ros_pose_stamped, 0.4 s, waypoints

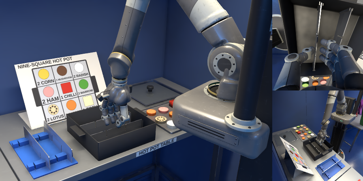R 509 40 95, 12 -2 -99, 98 -15 12, 14, tips 0 -20 176, 30 18 178, 0 18 178, -30 17 178. Base. Camera -329 878 725, 61 -70 -38, -75 -67 3
pose: {position: {x: 0.5090, y: 0.0397, z: 0.0952}, orientation: {x: 0.759, y: 0.649, z: 0.039, w: 0.047}}
gripper: {position: 0.0138}
thumb: {thumb_x: 0.0000, thumb_y: -0.0195, thumb_z: 0.1762}
index: {index_x: 0.0303, index_y: 0.0178, index_z: 0.1782}
middle: {middle_x: 0.0000, middle_y: 0.0176, middle_z: 0.1784}
ring: {ring_x: -0.0303, ring_y: 0.0175, ring_z: 0.1777}
base: {forward: 0.0000, left: 0.0000, turn_left: 0.000}

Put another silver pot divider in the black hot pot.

pose: {position: {x: 0.5163, y: 0.0548, z: 0.1378}, orientation: {x: 0.661, y: 0.748, z: 0.045, w: 0.036}}
gripper: {position: 0.0137}
thumb: {thumb_x: 0.0000, thumb_y: -0.0194, thumb_z: 0.1763}
index: {index_x: 0.0303, index_y: 0.0172, index_z: 0.1782}
middle: {middle_x: 0.0000, middle_y: 0.0175, middle_z: 0.1784}
ring: {ring_x: -0.0303, ring_y: 0.0171, ring_z: 0.1776}
